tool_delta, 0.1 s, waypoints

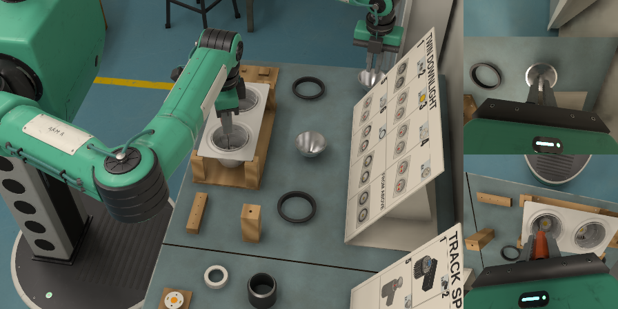R -70 921 928, -1 100 1, -16 -1 99, 25. L 300 987 1173, 0 100 0, 93 0 -36, 9. Base. Camera 1868, -5 74 67, 100 6 0

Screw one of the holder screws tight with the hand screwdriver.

R499499502500500516475 L501501500500500500501 B500500500
